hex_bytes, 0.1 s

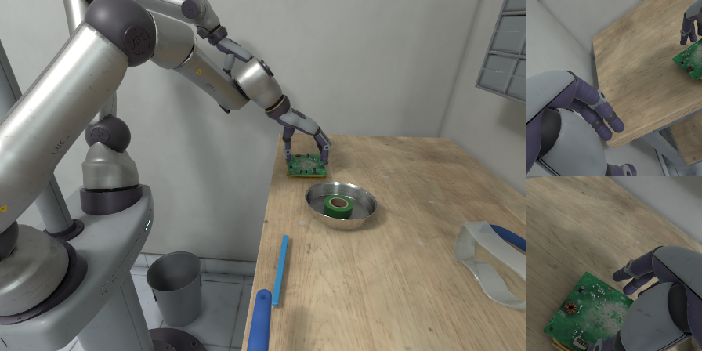R 101 323 723, 1 99 12, 100 -2 4, 80, tips 19 20 140, 29 120 135, 5 113 138, -18 116 134. L -70 181 936, 0 100 0, -100 0 -4, 38, tips 17 -24 137, 25 -78 138, 5 -79 138, -14 -79 134. Camera 372, 0 47 88, 100 0 0

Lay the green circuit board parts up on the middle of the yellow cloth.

7E27CF74680080080024A7F37557F28047E7817800800800800800800800800800800800800A4D800800800800800800800800800800800800
